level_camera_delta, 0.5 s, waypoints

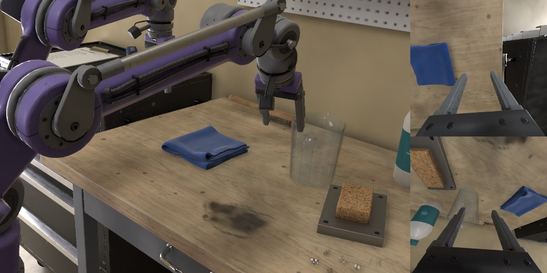R 176 353 959, 23 84 49, -90 0 43, 62. L -108 388 1308, 0 100 -1, -72 0 69, 56. Camera 520, 2 38 93, 100 -4 0

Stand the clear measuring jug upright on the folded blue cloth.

R555535489509497496500 L500500500
